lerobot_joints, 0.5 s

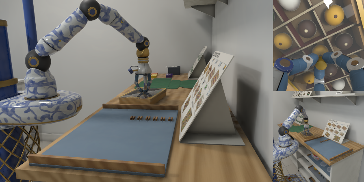R joints -11 43 29 88 -24 54 -64, 508 269 57, 0 1 -100, -37 93 1, 10, tips 0 -9 145, 12 9 146, -12 9 146. Torso joints 505. Base. Camera 729 -1019 307, -20 96 -19, 98 19 -4
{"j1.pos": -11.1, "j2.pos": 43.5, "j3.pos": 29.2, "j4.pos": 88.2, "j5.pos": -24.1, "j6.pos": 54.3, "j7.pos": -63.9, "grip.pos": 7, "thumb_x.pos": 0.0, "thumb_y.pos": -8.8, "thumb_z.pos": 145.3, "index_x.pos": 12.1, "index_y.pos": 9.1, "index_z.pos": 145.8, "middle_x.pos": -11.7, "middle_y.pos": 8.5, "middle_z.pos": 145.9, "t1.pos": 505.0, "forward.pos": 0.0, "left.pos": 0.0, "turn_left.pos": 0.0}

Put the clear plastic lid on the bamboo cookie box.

{"j1.pos": -11.4, "j2.pos": 44.4, "j3.pos": 28.9, "j4.pos": 88.0, "j5.pos": -24.4, "j6.pos": 53.9, "j7.pos": -63.8, "grip.pos": 0, "thumb_x.pos": -1.0, "thumb_y.pos": 6.0, "thumb_z.pos": 136.4, "index_x.pos": -8.0, "index_y.pos": -4.0, "index_z.pos": 132.7, "middle_x.pos": 8.2, "middle_y.pos": -4.6, "middle_z.pos": 132.8, "t1.pos": 504.3, "forward.pos": 0.0, "left.pos": 0.1, "turn_left.pos": 0.0}
